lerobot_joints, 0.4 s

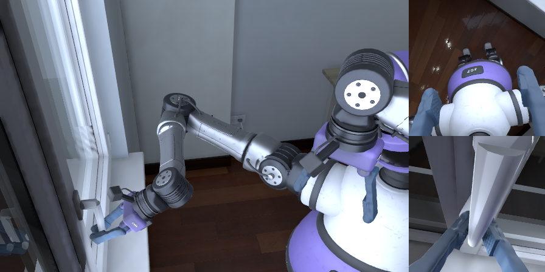R joints 6 97 4 131 -137 85 -89, 450 -513 1219, 64 -57 -52, -71 -70 -11, 9. L joints 147 -5 -86 57 -37 115 -103, 298 -64 1483, 0 0 -100, 0 -100 0, 100. Torso joints 329. Camera 782 37 1950, -64 -47 -61, -59 81 -1
{"right_j1.pos": 5.5, "right_j2.pos": 97.1, "right_j3.pos": 4.0, "right_j4.pos": 130.9, "right_j5.pos": -136.8, "right_j6.pos": 85.2, "right_j7.pos": -88.7, "right_grip.pos": 9, "left_j1.pos": 147.3, "left_j2.pos": -4.9, "left_j3.pos": -86.3, "left_j4.pos": 57.3, "left_j5.pos": -36.9, "left_j6.pos": 115.0, "left_j7.pos": -103.2, "left_grip.pos": 100, "t1.pos": 328.8}

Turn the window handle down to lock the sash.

{"right_j1.pos": 13.0, "right_j2.pos": 99.2, "right_j3.pos": -3.7, "right_j4.pos": 133.1, "right_j5.pos": -135.2, "right_j6.pos": 85.1, "right_j7.pos": -86.5, "right_grip.pos": 60, "left_j1.pos": 147.3, "left_j2.pos": -4.6, "left_j3.pos": -86.3, "left_j4.pos": 57.8, "left_j5.pos": -36.8, "left_j6.pos": 114.8, "left_j7.pos": -103.1, "left_grip.pos": 100, "t1.pos": 329.5}
